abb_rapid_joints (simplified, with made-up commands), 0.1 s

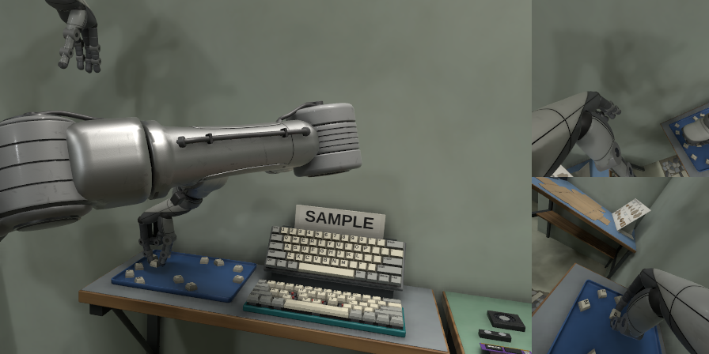R joints 74 75 -82 117 98 -38 -14, 598 -226 40, 0 0 -100, 40 92 0, 4, tips 16 35 134, 17 64 136, 7 47 76, -11 44 67. L joints 120 35 -64 73 -97 99 -116, 584 -67 441, 0 0 -100, -100 0 0, 104, tips 9 10 133, 25 -112 135, 6 -113 135, -11 -113 131. Torso joints 667. Base. Camera -398 -496 407, 98 4 -17, 5 -100 6
T_ROB_R: MoveAbsJ [74.5,74.9,-82.1,117.0,97.9,-38.0,-14.1], v10, fine, tool0;
T_ROB_R: g_MoveTo 3.8;
T_ROB_R: Set_thumb [16.1,35.5,134.1];
T_ROB_R: Set_index [16.9,63.6,135.7];
T_ROB_R: Set_middle [6.7,47.5,76.3];
T_ROB_R: Set_ring [-10.5,44.5,67.3];
T_ROB_L: MoveAbsJ [119.8,35.1,-64.1,73.3,-96.6,98.8,-116.5], v10, fine, tool0;
T_ROB_L: g_MoveTo 103.7;
T_ROB_L: Set_thumb [8.8,9.9,133.1];
T_ROB_L: Set_index [24.9,-112.5,134.8];
T_ROB_L: Set_middle [6.5,-112.6,135.3];
T_ROB_L: Set_ring [-11.4,-113.2,131.3];
Set_torso [666.6];
Set_base [0.0,0.0,0.0];

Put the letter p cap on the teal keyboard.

T_ROB_R: MoveAbsJ [74.5,75.3,-82.0,117.3,97.8,-38.0,-13.5], v20, fine, tool0;
T_ROB_R: g_MoveTo 0.0;
T_ROB_R: Set_thumb [16.0,39.2,133.1];
T_ROB_R: Set_index [16.6,61.9,135.0];
T_ROB_R: Set_middle [6.6,47.3,75.9];
T_ROB_R: Set_ring [-10.5,44.5,67.2];
Set_base [-0.1,0.1,0.0];
